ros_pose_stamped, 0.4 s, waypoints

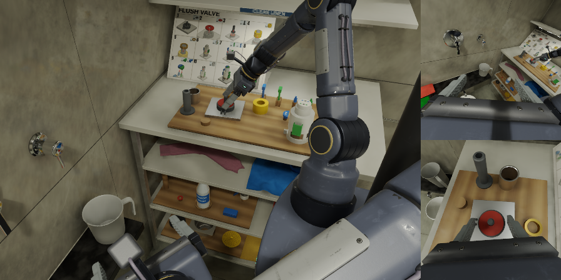R 441 -482 58, 55 17 -82, 30 -96 0, 72. L 310 284 294, 68 -59 -44, -59 -79 17, 110. Base. Camera 116 498 707, 29 -72 -63, -93 -36 -1
right_pose: {position: {x: 0.4415, y: -0.4818, z: 0.0585}, orientation: {x: -0.943, y: -0.143, z: -0.298, w: 0.046}}
right_gripper: {position: 0.0722}
left_pose: {position: {x: 0.3096, y: 0.2845, z: 0.2945}, orientation: {x: 0.818, y: -0.223, z: 0.477, w: 0.231}}
left_gripper: {position: 0.1100}
base: {forward: 0.0000, left: 0.0000, turn_left: 0.000}

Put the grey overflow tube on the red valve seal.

right_pose: {position: {x: 0.5050, y: -0.4548, z: 0.1040}, orientation: {x: -0.918, y: -0.160, z: -0.357, w: 0.061}}
right_gripper: {position: 0.0551}
left_pose: {position: {x: 0.3094, y: 0.2848, z: 0.2945}, orientation: {x: 0.818, y: -0.223, z: 0.477, w: 0.232}}
base: {forward: 0.0000, left: 0.0000, turn_left: 0.001}
